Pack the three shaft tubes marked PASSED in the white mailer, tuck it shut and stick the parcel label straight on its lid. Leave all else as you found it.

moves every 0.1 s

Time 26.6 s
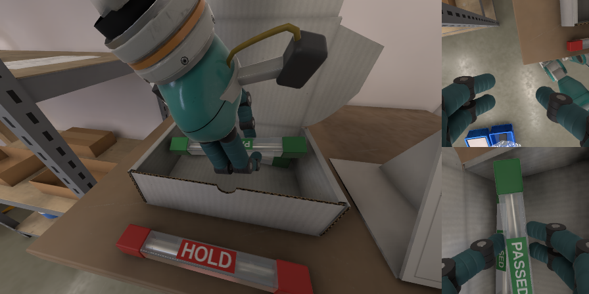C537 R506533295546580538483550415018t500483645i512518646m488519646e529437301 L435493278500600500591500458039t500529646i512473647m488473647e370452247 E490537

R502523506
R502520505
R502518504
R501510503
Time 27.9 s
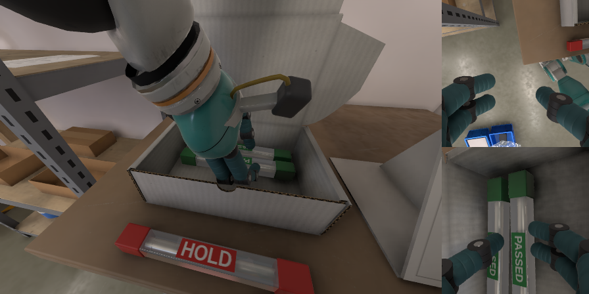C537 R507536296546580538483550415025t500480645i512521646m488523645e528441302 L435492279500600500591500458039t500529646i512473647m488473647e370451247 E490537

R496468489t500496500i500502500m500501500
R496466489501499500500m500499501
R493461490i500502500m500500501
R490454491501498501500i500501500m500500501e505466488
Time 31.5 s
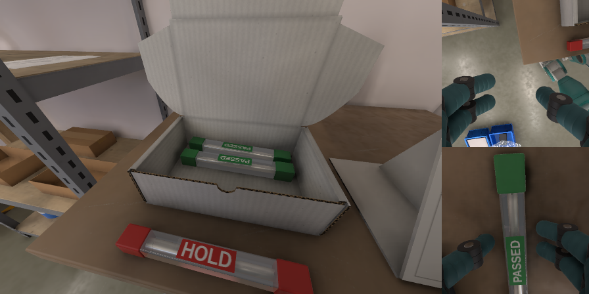C537 R518543340500600499476499403040t500471645i512528646m488528647e577456306 L435493279500600500591500458039t500529646i512473647m488473647e370451247 E490537

R501511501
hold
hold
Rt500503500i500496500m500496500
Rt500504500m500495500
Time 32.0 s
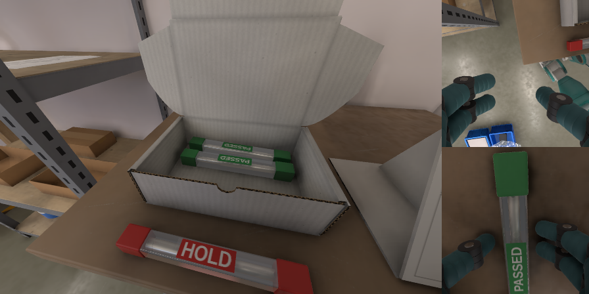C537 R518546341500600500476500403037t500472645i512526646m488527646e577458306 L435493279500600500591500458039t500529646i512473647m488473647e370451247 E490537

Rt500504500i500496500
Rt500504500i500496500m500495500
Rt500504500i500496500m500495500
Rt500504500i500496500
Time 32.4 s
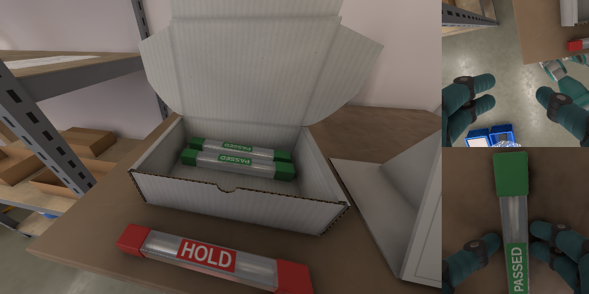C537 R518546341500600500476500403027t500477645i512522646m488521646e577458306 L435493279500600500591500458039t500529646i512473647m488473647e370451247 E490537

Rt500504500i500496500m500495500
Rt500504500i500496500m500495500
Rt500504500i500496500
Rt500499500i500496500m500501500
Rt500504499i500497499m500496499
Rt500512496i500492497m500490497
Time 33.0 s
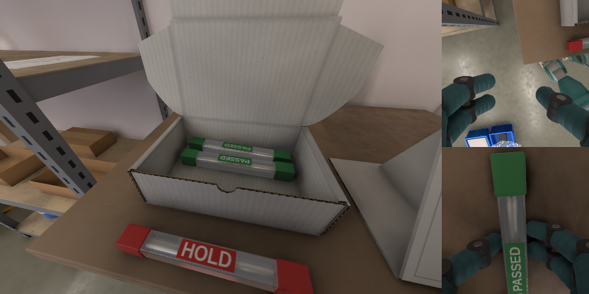C537 R518546341500600500476500403021t500480645i512518647m488518647e577458306 L435493279500600500591500458039t500529646i512473647m488473647e370451247 E490537

Rt500520491i500486494m500484494
Rt500520491i500485494m500484494
Rt500521491i500484494m500483493
Rt500520491
R500498500
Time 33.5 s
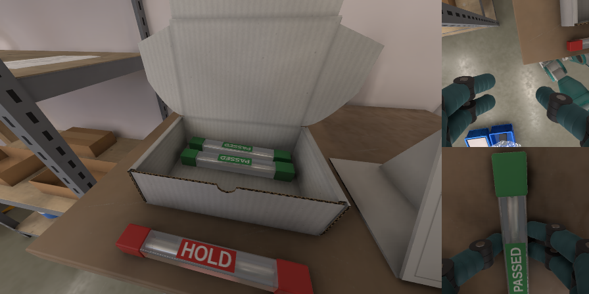C537 R518546341500600500476500403018t500482645i512517646m488517646e577458306 L435493279500600500591500458039t500529646i512473647m488473647e370451247 E490537

R500490499e501491499
R500480499e503485498
R500472500
R500467499
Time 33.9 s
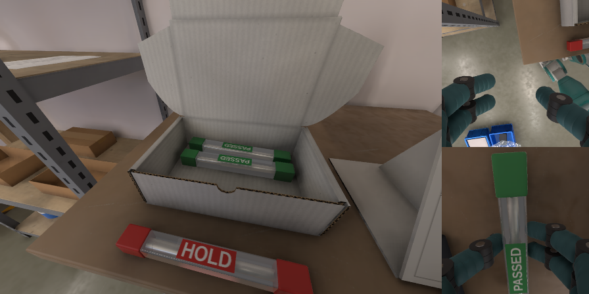C537 R518537340500600500476500403018t500482645i512517646m488517646e578453305 L435493278500600500591500458039t500529646i512473647m488473647e370452247 E490537

R501459499
R501451499
R501443499e507470492
R501439497e505468491
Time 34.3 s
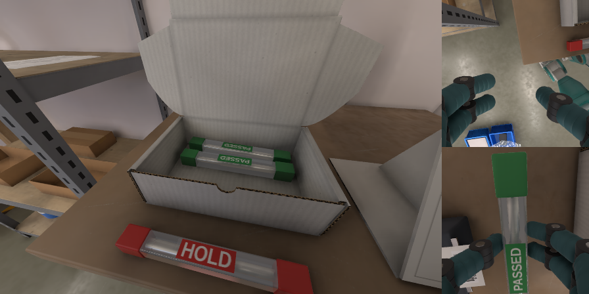C537 R519515340500600500476500403018t500482645i512517646m488517646e581443303 L435493279500600500591500458039t500529646i512473647m488473647e370451247 E490537

R501437494500500500500e505470490
R501437491e505471489
R501438488e504473489
R499439485e502475489
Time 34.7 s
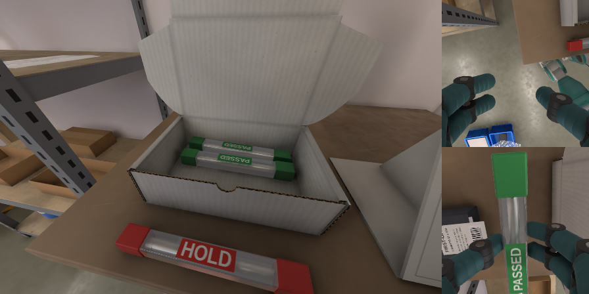C537 R519488336500600500476500403018t500482645i512517646m488517646e583430298 L435492279500600500591500458039t500529646i512473647m488473647e370451247 E490537

R498440478500499500500e503474487
R496444470e503475487
R493457459e503478486
R489468452499500500500e502481488
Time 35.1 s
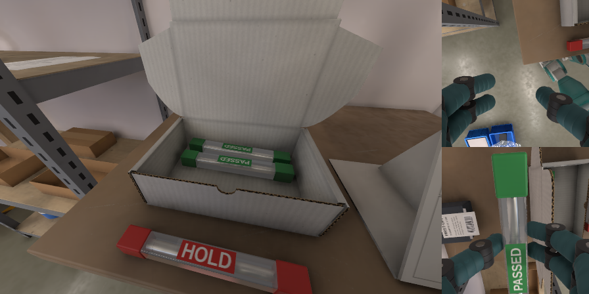C537 R517468321500600501477501403018t500482645i512517646m488517646e585420292 L435493278500600500591500458039t500529646i512473647m488473647e370452247 E490537

R484488446e500487492
R481506445499499500500e497490495
R482524449
R484538456498499500500
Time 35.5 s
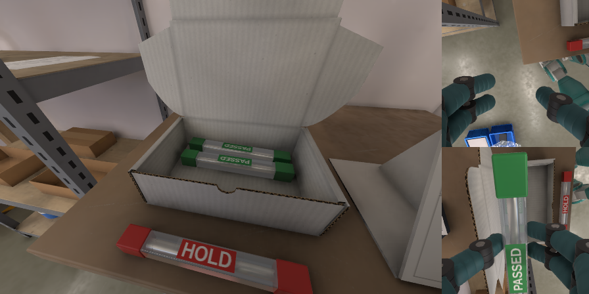C537 R509472299500600500478500402018t500482645i512517646m488517646e584416290 L435493278500600500591500458039t500529646i512473647m488473647e370452247 E490537

R487549466
R490557475498500501500e490515513
R494561484498500501500e490518515
R498561491498499501500e490524515
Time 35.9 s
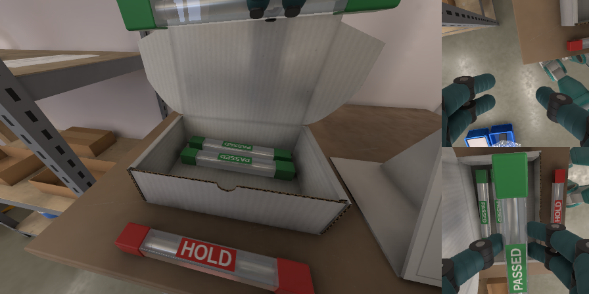C537 R506496289500600498479498402018t500482645i512517646m488517646e579421296 L435492279500600500591500458039t500529646i512473647m488473647e370451248 E490537

R499560497e490529516
R500560499e490532516
R500550500e491526512
R500536500500499501500
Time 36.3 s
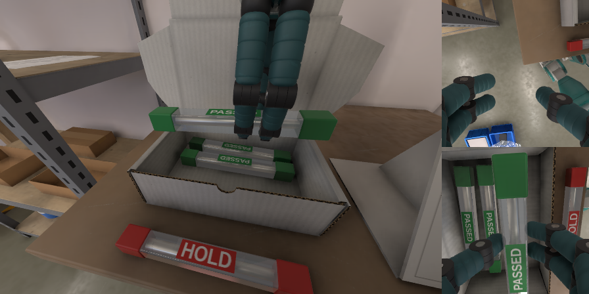C537 R506520288500600497480497402018t500482645i512517646m488517646e575434302 L435493278500600500591500458039t500529646i512473647m488473647e370452247 E490537

R500518500
R501506500
R500500500500500500500
R500499500
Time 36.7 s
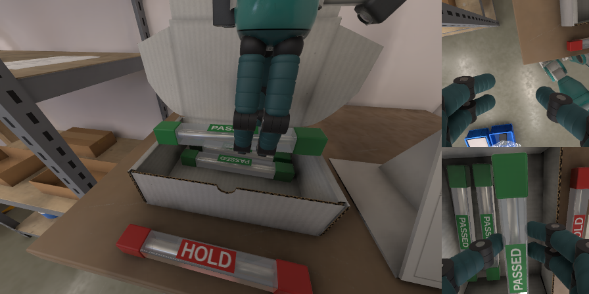C537 R506523288500600497480497402018t500482645i512517646m488517646e574437303 L435493278500600500591500458039t500529646i512473647m488473647e370452247 E490537

hold
hold
hold
R500512502498500501500
R500524503497500501500
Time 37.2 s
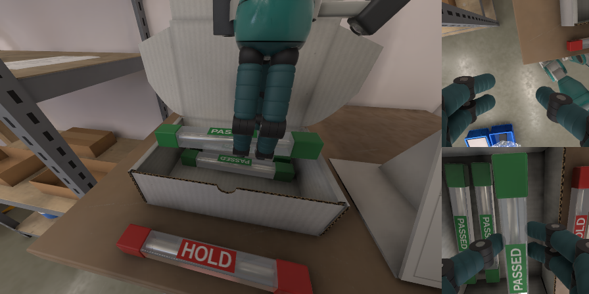C537 R506527289499600495480495402018t500482645i512517646m488517646e574438304 L435493278500600500591500458039t500529646i512473647m488473647e370452247 E490537

R501531503497500501500
R500531502498500501500
R500528501
R500523500499500500500e494513503
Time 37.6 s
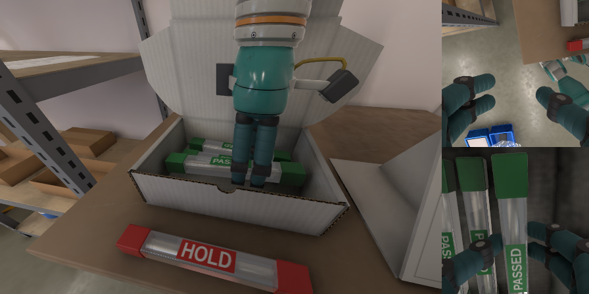C537 R506538290498600492480492402018t500482645i512517646m488517646e573448306 L435493278500600500591500458039t500529646i512473647m488473647e370452247 E490537

R500520500e494510503
R500518499
R500511499
hold
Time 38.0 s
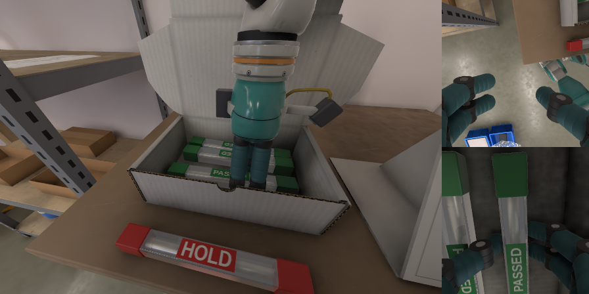C537 R506545289498600492480492402018t500482644i512517646m488517646e571451307 L435492279500600500591500458039t500529646i512473647m488473647e370451247 E490537

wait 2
Rt500510496i500492497m500491497
R501498501t500501500i500499500m500499500
R501497501t500498500i500501500m500501500
R500494500t500498500i500503500m500503500
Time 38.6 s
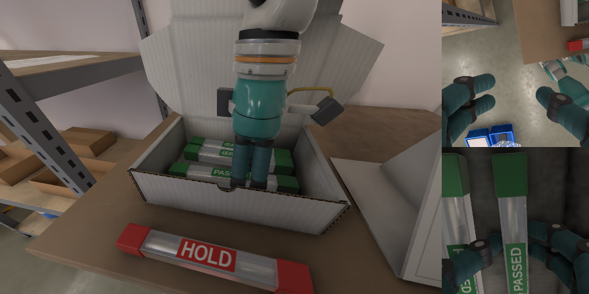C537 R506544290498600492480492402021t500480645i512519647m488519647e572451307 L435492279500600500591500458039t500529646i512473647m488473647e370451247 E490537

R500485500t500497500i500503500m500503500
R501475500i500503500
R500472499m500503500
R500472499t500499500i500502500
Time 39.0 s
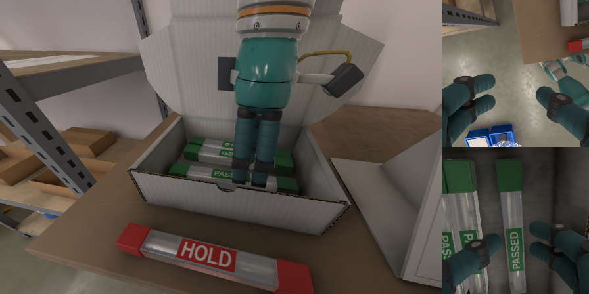C537 R506535290498600492480492402027t500478645i512522647m488522647e574446306 L435492279500600500591500458039t500529646i512473647m488473647e370451247 E490537

R500472499t500498500
R501471499
R502466496501500499500i500501500e505475492
R504459493
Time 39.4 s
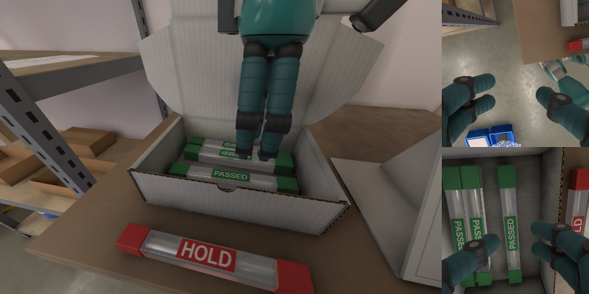C537 R507522289499600492480492402030t500476645i512523647m488523647e576438303 L435493278500600500591500458039t500529646i512473647m488473647e370451247 E490537

R503454488500500500500
R502456486
R500462488499500500500
R499472491e502483492
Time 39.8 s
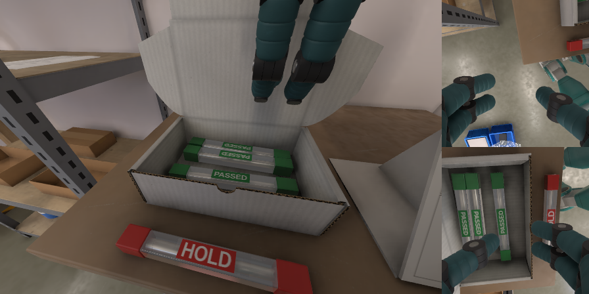C537 R507504284498600493480492402030t500476645i512523647m488523647e580428298 L435493278500600500591500458039t500529646i512473647m488473647e370452247 E490537

R500485494
R500495498
hold
hold
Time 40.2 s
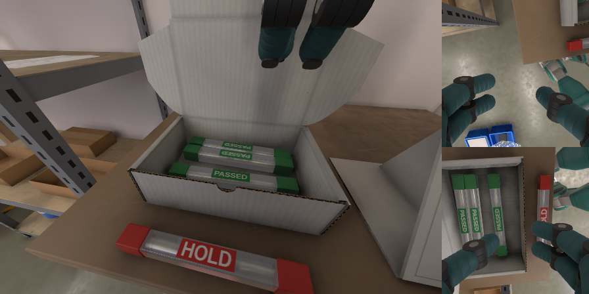C537 R507500282498600492480492402030t500476645i512523647m488523647e580425297 L435492279500600500591500458039t500529646i512473647m488473647e370451247 E490537

hold
hold
B497501500
B488504498
B474509496
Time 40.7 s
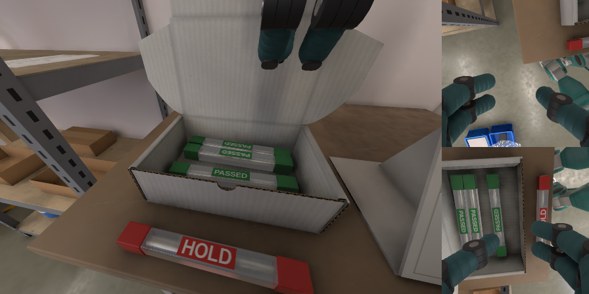C537 R507500282498600492480491402030t500476645i512523647m488523647e580424296 L435492279500600500591500458039t500529646i512473647m488473647e369451247 E490537

B461514494
B451517493
B445519492
B443521491
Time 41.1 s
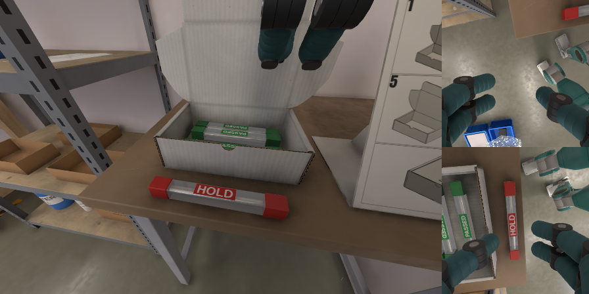C537 R507500282498600492480492402030t500476645i512523647m488523647e580425297 L435492279500600500591500458039t500529646i512473647m488473647e370451247 E490537

B444520491
B449518493
B457515494
B469511495
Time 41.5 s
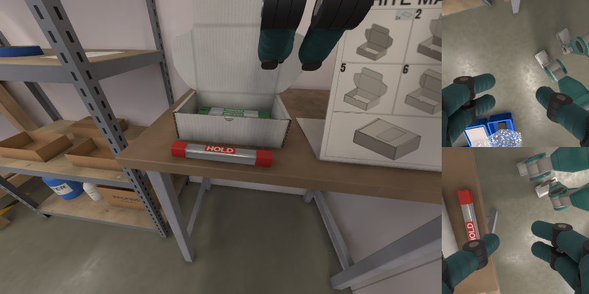C537 R507500282499600492480492402030t500476645i512523647m488523647e580425298 L435492278500600501591500458039t500529646i512473647m488473647e370452248 E490537

B482507497
hold
hold
hold
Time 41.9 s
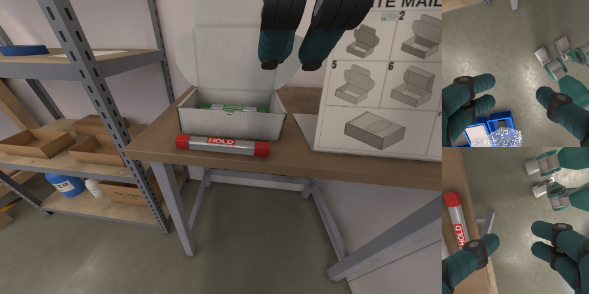C537 R507500282499600492480492402030t500476645i512523647m488523647e580425297 L435492279500600500591500458039t500529646i512473647m488473647e370451248 E490537

hold
hold
hold
hold
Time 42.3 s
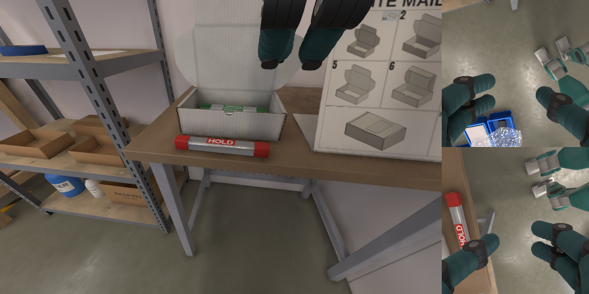C537 R507500282498600492480492402030t500476645i512523647m488523647e580425297 L435492279500600500591500458039t500529646i512473647m488473647e370451248 E490537

hold
E499494
E496473
E491443
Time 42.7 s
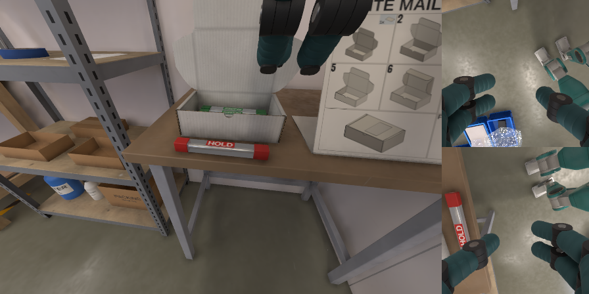C535 R507501282499600492481492402030t500476645i512523647m488523647e580425297 L435493278500600500591500458039t500529646i512473647m488473647e370452247 E489536

E487418
E486411
E489427
hold
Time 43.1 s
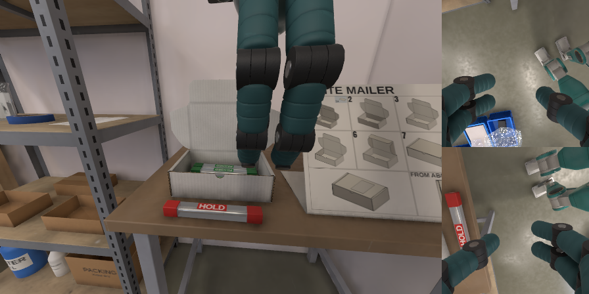C516 R504508281499600492486492401030t500476645i512523647m488523647e576433300 L433500273500600500593500463039t500529646i512473647m488473647e369459238 E486516

hold
hold
hold
hold
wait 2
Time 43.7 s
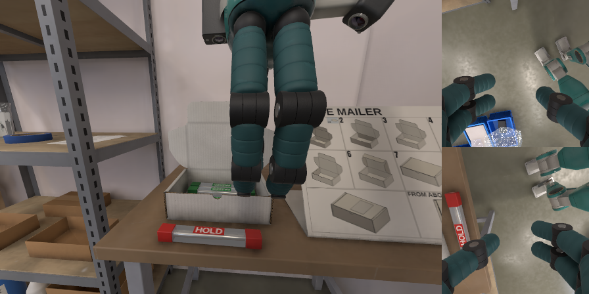C512 R504510281499600492487492401030t500476645i512523647m488523647e575434301 L432502272500600500593500464039t500529646i512473647m488473647e369461237 E486512

R505497514503501499500 L501501514503506499500t500499500i500501500m500501500
R511495529507502498500 L502502530505512498500t500492498i500506499m500506499
R517493541509503498500 L504504544507517499500t500497500i500503500m500503500
R522491549510502497500 L503506553508519499500t500493498i500506499m500506499
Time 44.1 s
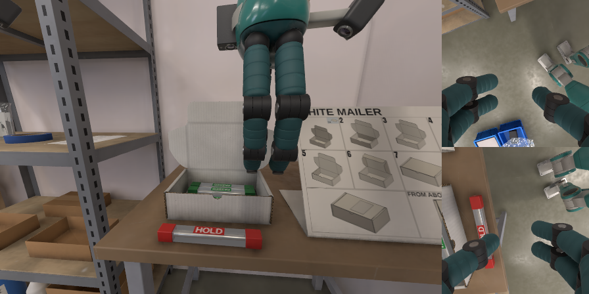C512 R508508292501600500484500401030t500476645i512524647m488523647e580434299 L433503284502600506587501450031t500524645i512476646m488476646e371464242 E486512

R525491552510501496500e519497491 L502506557508519499500t500485496i500512497m500512497
R525491553509501496500 L501506558508519500500t500497500i500503500m500503500
R524490553509500496500 L501506557508518500500t500505502i500497501m500497501
R523490554509499495500 L502507556508518501500
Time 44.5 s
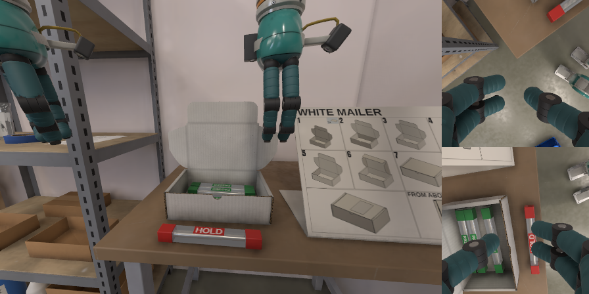C512 R519504315506599513484514402031t500476645i512524647m488523647e588435296 L434506308507599515570506429021t500519644i512481646m488481646e377470252 E486512

R522490553509499495500 L504508556508518501500
R521491552509499495500e502500499 L504508556508517501500
R519493552509498495500e499500501 L505506556508517502500
R517495551509497495500e497502503 L506505557508518503500
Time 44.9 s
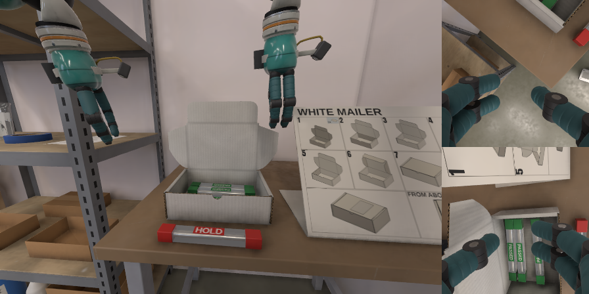C512 R528500337513596525487527405031t500476645i512524647m488523647e589435295 L436509332510597523549515414030t500524645i512477646m488477646e386472262 E486512

R514498543508497495500 L508504557509519503500
R510500535507497495500 L510506556509519503500
R505501528506497496500 L513505553509520503500
R502503523505497496500 L515507548509521504500
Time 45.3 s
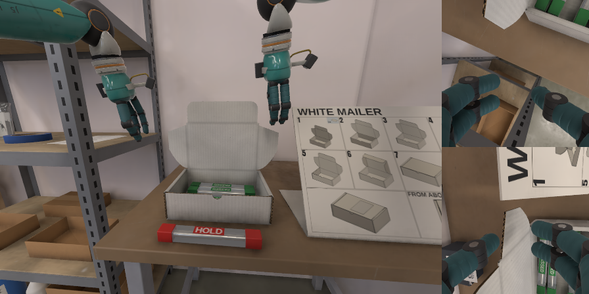C512 R533499354518592535493537407031t500476645i512524647m488523647e587437297 L440511356514594530522527406030t500524645i512477646m488477646e401472272 E486512

R501507520505496496500 L517508536509519505500
R499509516505494496500 L517508523508516504500
R499506509 L511505511505510502500
hold
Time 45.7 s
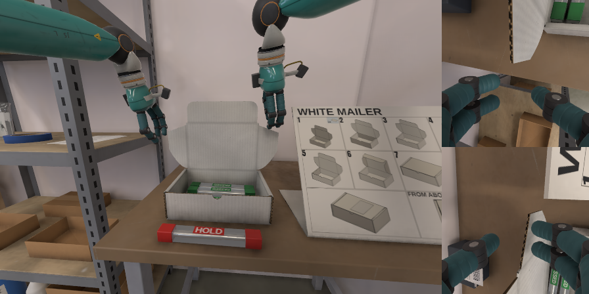C512 R533502360521589541501542409031t500476645i512524647m488523647e585439299 L447514367517592535500536407030t500524645i512477646m488477646e411473277 E486512

hold
hold
R501511500t500503500i500496500m500496500 L511509500t500496500i500504500m500504500
R502521500i500497499m500497499 L521517500t500497499i500502500m500502500
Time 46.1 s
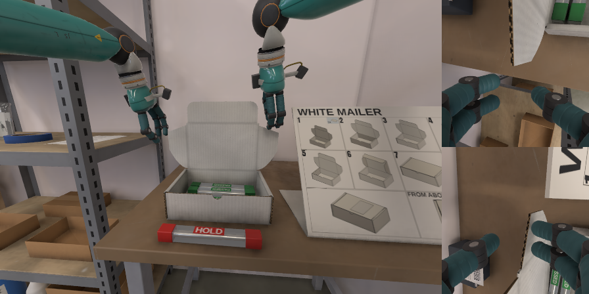C512 R533503361521589542501542409029t500476645i512523647m488523647e585440300 L448515367517592536498537407029t500524645i512478646m488478646e412474277 E486512

R502524500t500509498i500492498m500492498 L525518499t500489497i500508498m500508498
R501519500t500501500i500498500m500498500e498503502 L521512499t500497499i500502499m500502499
R499511499t500508497i500493498m500493498e498501501 L512507499t500490497i500508498m500508498
R499504499t500498501i500502501m500502501 Lt500500501i500501500m500501500
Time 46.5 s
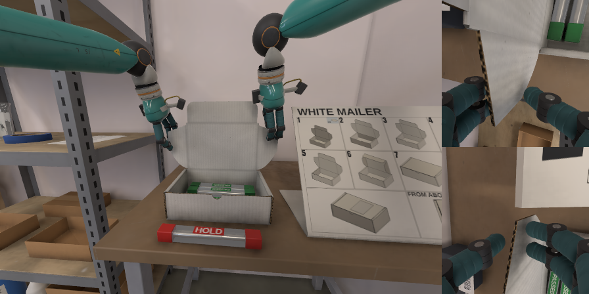C512 R534512361521589541501542409018t500482644i512518646m488517646e585442301 L457521367517592536498537407016t500516643i512483645m488483645e415476278 E486512

Ri500501501m500502501 L500500500t500494498i500505499m500505499
Lt500506503i500496502m500496502
Rt500502501i500497501m500497501 Lt500501502i500500502m500500502
R500501500i500495500m500495500 L501500500t500500502i500501501m500501501
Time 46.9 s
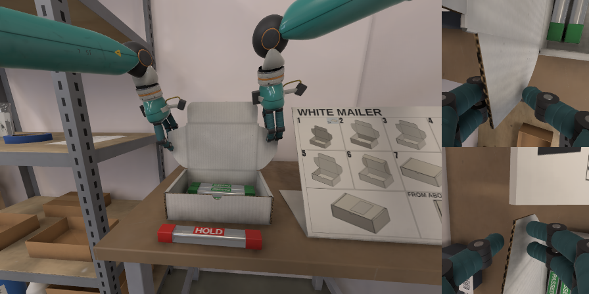C512 R534512360521589541501542409020t500481645i512518647m488518647e585443301 L457522367517592536499537407016t500516645i512484646m488484646e415477278 E486512

R500503500t500504500i500495500m500495500 Lt500496500i500504500m500504500
R500505500t500505500i500494500m500494500 L502501500t500496500i500505500m500505500
R500504500501501500500t500505500i500495500m500495500 L502501499t500496500i500504500m500504500
R500503499502505502500t500505500i500495500m500494500 L502501497500496498500t500496500i500504500m500504500
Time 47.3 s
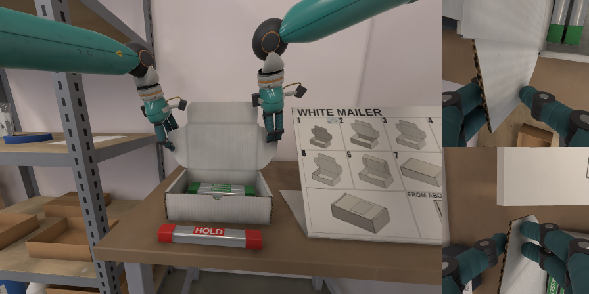C512 R534514361521588542501543410008t500486645i512512647m488512647e585443301 L458522366517592536499537407006t500512645i512488646m488488646e416477278 E486512

R500501497503509504500t500505500i500494500m500494500 L500500496500491495500t500496500i500505500m500505500
R499500495503512506500t500505500i500495500m500499500 L500500495499487493500t500496500
R499500495504514508500t500502499i500499499m500498499 L500500494499486493500t500501500i500505500m500499500
R498500494505516509500t500505497i500497498m500494497 L501500493499484492500t500498499i500501499m500503499
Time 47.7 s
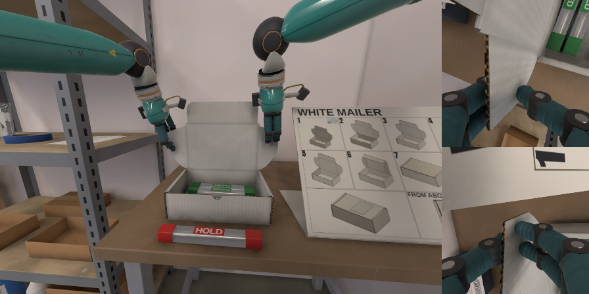C512 R533514359520588543482546413003t500489646i512507647m488511648e586444301 L458522364518590538517535408001t500509646i512492647m488490647e412478277 E486512

R498500494506518510500t500509495i500495497m500489495 L501500492499482490500t500494497i500503498m500507497
R497500494506519511500t500510495i500494497 L502500492499482490500t500490496i500506497m500510496
R497499494506519512500m500488495 L502500491499483490500t500490495m500511495
R497499494505519512500t500510496e503498498 L504500491499483489500t500491496
